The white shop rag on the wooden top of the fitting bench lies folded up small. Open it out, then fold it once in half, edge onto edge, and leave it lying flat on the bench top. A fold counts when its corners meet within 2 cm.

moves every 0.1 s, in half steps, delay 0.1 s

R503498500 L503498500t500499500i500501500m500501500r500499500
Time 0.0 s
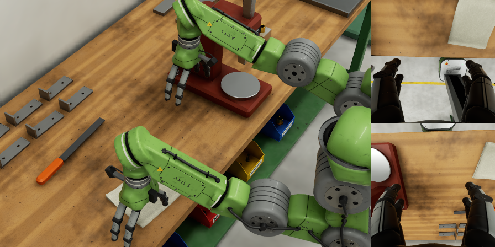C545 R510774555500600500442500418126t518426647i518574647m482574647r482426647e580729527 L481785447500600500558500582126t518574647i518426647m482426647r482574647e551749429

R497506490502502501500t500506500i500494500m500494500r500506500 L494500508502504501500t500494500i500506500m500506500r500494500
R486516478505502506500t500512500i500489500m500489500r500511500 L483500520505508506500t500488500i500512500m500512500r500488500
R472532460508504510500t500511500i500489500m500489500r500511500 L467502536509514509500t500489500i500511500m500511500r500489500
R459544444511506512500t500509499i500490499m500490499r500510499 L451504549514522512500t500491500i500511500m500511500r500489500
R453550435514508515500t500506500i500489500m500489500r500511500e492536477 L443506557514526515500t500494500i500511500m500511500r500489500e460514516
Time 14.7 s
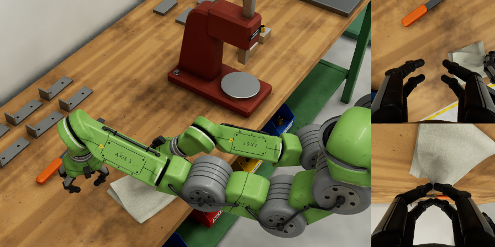C545 R481801500434572522468499405000t519493645i518508645m482506645r482495645e598779496 L443789480493597523592497538035t518526647i518475647m482475647r482526647e519743443

R532488459507476525500 L506500516497512498500
R538490453506474526500 L512502521497514498500
R546494452503474527500 L519502528497516498500
R552500451503474527500 L526504533495516497500
R557502454502476526500 L531506536495514497500
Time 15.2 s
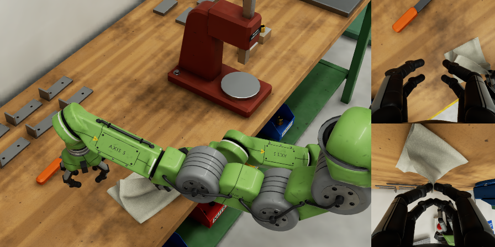C545 R489798490417555510488500401000t519493645i518508645m482506645r482495645e613786497 L444789485499598521596495527035t518526647i518475647m482475647r482526647e517740446

R560504457500478524500 L536508540496514495500
R564508457499482519500 L541512543498512496500e510510524
R569512458500488514500e539516508 L544512545497510498500e514516525
R572512460499490512500 L548514546497510498500
R571510465499488512500 L552514548498510496500
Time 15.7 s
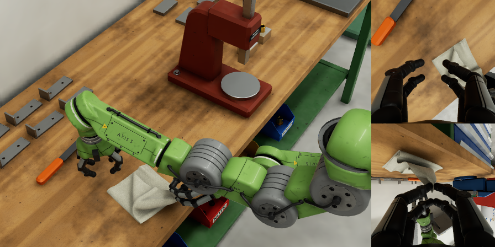C545 R506799476408539495506500400000t519493645i518508645m482506645r482495645e638794501 L455793497505598517599492514035t518526647i518475647m482475647r482526647e521742453

R562512470499490509500 L562520554498508496500
R548510477500494507500 L572520558498508499500
R528504488499496504500 L579522558
R513502495 L580524556500504497500
L568520546
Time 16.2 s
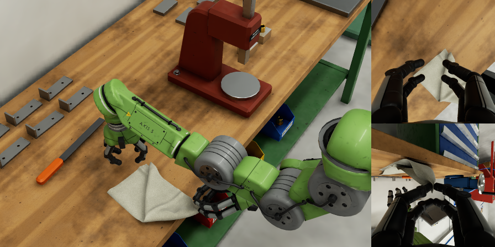C545 R518801470406533489512500401000t519493645i518508645m482506645r482495645e648794505 L473799512508599515599491508035t518526647i518475647m482475647r482526647e532748459

R501500498 L550514533
L528508515
Re498498499 Le502510504
L503498500
hold
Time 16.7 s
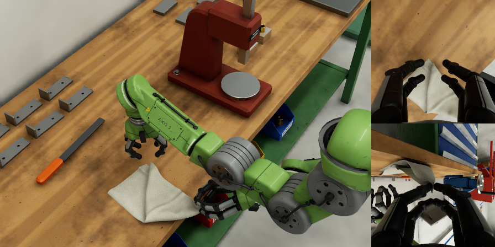C545 R518801470406533488512500401000t519493645i518508645m482506645r482495645e648794505 L482802518509599515599490507035t518526647i518475647m482475647r482526647e535750461

hold
hold
R501500498
R498500499 L504496498
hold
hold
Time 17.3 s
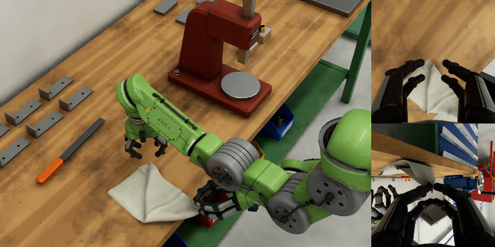C545 R518802470406533488512500401000t519493645i518508645m482506645r482495645e648794505 L482801518509598515599490507035t518526647i518475647m482475647r482526647e535750461

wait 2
Re500486500 L506512499499504504500t500501500i500498500m500498500r500501500
L510526497496506509500
L512540496494508513500m500499500
L514548498495508514500
L508544499498506510500
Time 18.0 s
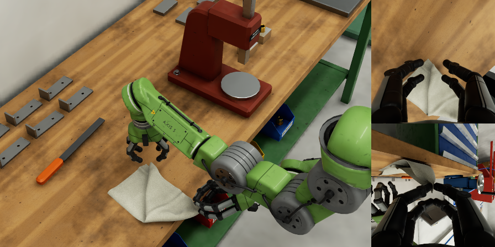C545 R518802470406533488512500401000t519493645i518508645m482506645r482495645e648792505 L483808518503599511600496503038t518527647i518473647m482473647r482527647e540756460

L504538498
L503528500
L503520500
L503510500
hold
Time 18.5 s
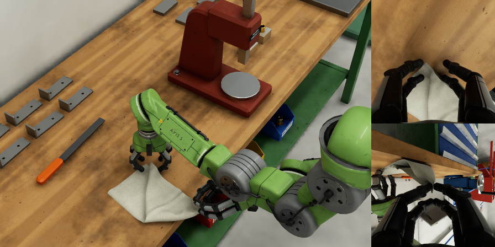C545 R518802470406533488512500401000t519493645i518508645m482506645r482495645e648792505 L484817518500599510600499501038t518527647i518473647m482473647r482527647e541760460

hold
hold
L499498502t500498500i500502500m500502500r500498500
L499496504500498497500t500494498i500507498m500507498r500493498
L498496506t500497500i500502500m500502500r500498500
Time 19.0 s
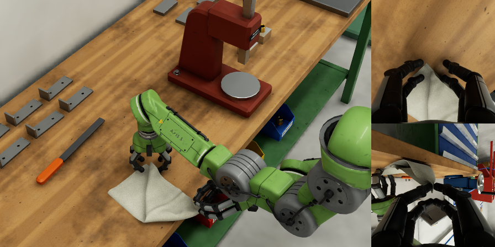C545 R518802470406533488512500401000t519493645i518508645m482506645r482495645e648792505 L483817518501599510600499501034t518525646i518475646m482475646r482525646e540759460

L497498505500500500500t500495500i500504500m500504500r500496500
L496498502i500503501m500503501r500497501
Lt500495500i500504500m500504500r500496500
L500496497t500495500i500505500m500505500r500495500
Lt500495500i500505500m500505500r500495500
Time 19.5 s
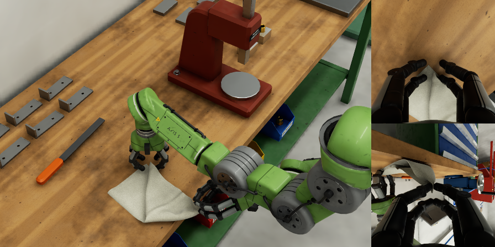C545 R518802470406533488512500401000t519493645i518508645m482506645r482495645e648792505 L482816519501599510600499501021t518518646i518480646m482481646r482519646e539758461

L501496496t500495500i500505500m500505500r500495500
L502496497t500495500i500505500m500505500r500495500
L502496497t500495500i500505500m500505500r500495500
L502496497t500495500i500505500m500505500r500495500
Lt500495500i500505500m500505500r500495500
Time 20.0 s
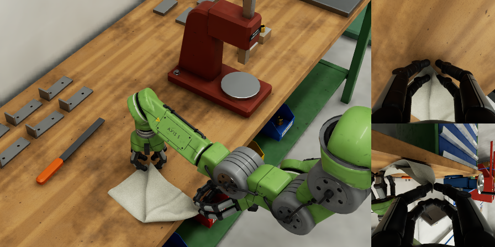C545 R518802470406533488512500401000t519493645i518508645m482506645r482495645e648792505 L482816518501599510600499501007t518510646i518487647m482487647r482513647e539758461

Lt500495500i500505500m500505500r500495500
Lt500495500i500505500m500505500r500495500
Lt500495500i500505500m500505500r500495500
Lt500495500i500506500m500506500r500494500
Li500507499m500507499r500493499
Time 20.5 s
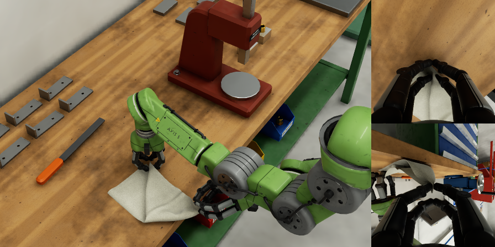C545 R518802470406533488512500401000t519493645i518508645m482506645r482495645e648792505 L482816518501599510600499501000t518504648i518492649m482492649r482508649e539758461

Li500509499m500508499r500492499
Lt500493497i500510496m500510496r500490496
Lt500489495i500515493m500516493r500484493
L501498498t500486493i500519490m500520490r500480490
Lm500520490
hold
hold
hold
hold
L503498500
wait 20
R505496506501506496500 L498488489503494502500
R512490518500512493500 L495478479508486503500
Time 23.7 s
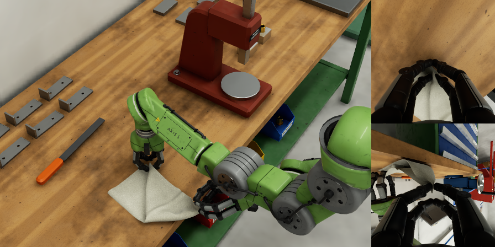C545 R518801471406534490511500401000t519493645i518508645m482506645r482495645e648792505 L482815517500599511600499503000t518504648i518493649m482492649r482508649e540758460

R518484530499520487500 L491466467511478505500
R521480539499526484500 L487458459514474508500
R522476542500528483500 L485454455516472509500
R521478544500528483500 L485456455514470508500
R521478544500528483500 L488456458515470506500
